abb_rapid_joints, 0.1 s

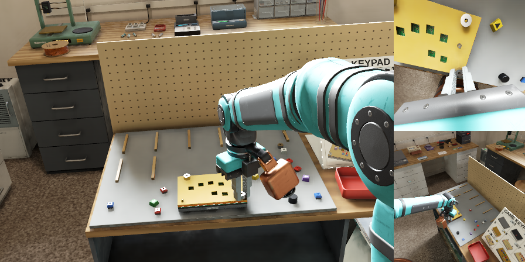R joints 10 6 112 0 62 165, 666 -112 787, 0 0 -100, 9 -100 0, 16. Base. Camera -30 287 1412, 81 -34 -49, -42 -91 -6
MoveAbsJ [10.4,6.0,111.7,-0.3,62.5,164.8], vmax, fine, tool0;
g_MoveTo 16.1;
Set_base [0.0,0.0,0.0];

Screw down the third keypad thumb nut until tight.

MoveAbsJ [10.5,6.0,111.6,0.1,62.2,168.0], vmax, fine, tool0;
g_MoveTo 12.2;
Set_base [-0.1,0.0,0.0];
